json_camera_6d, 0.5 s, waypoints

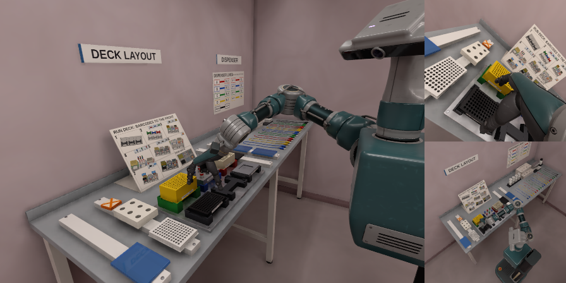R -26 144 751, 3 95 31, -89 -11 44, 96, tips 15 -12 123, 24 105 124, 6 106 125, -10 41 62, -22 40 57. Base. Camera 489, -4 -95 -30
{"arm": {"position": [-0.026, 0.144, 0.751], "rotation": [-0.454, 0.288, -0.843, -0.890, -0.113, 0.441], "gripper": 0.096, "thumb": [0.015, -0.012, 0.123], "index": [0.024, 0.105, 0.124], "middle": [0.006, 0.106, 0.125], "ring": [-0.010, 0.041, 0.062], "little": [-0.022, 0.040, 0.057]}, "base": [0.000, 0.000, 0.000]}

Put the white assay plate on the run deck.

{"arm": {"position": [-0.064, 0.161, 0.707], "rotation": [0.103, 0.302, -0.948, -0.994, 0.065, -0.088], "gripper": 0.096, "thumb": [0.015, -0.012, 0.123], "index": [0.024, 0.106, 0.124], "middle": [0.006, 0.107, 0.125], "ring": [-0.010, 0.041, 0.065], "little": [-0.022, 0.040, 0.058]}, "base": [0.000, 0.000, 0.000]}
